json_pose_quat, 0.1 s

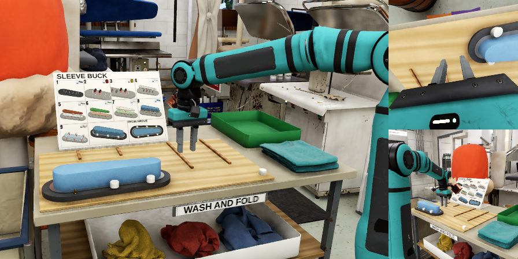R 628 18 110, 0 0 -100, 42 91 0, 32. Base. Camera -37 863 490, 58 -76 -29, -79 -61 4
{"arm": {"position": [0.628, 0.018, 0.110], "rotation": [0.001, 0.215, 0.977, 0.002], "gripper": 0.032}, "base": [0.000, 0.000, 0.000]}

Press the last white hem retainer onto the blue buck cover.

{"arm": {"position": [0.576, -0.043, 0.105], "rotation": [0.000, 0.202, 0.979, 0.000]}}
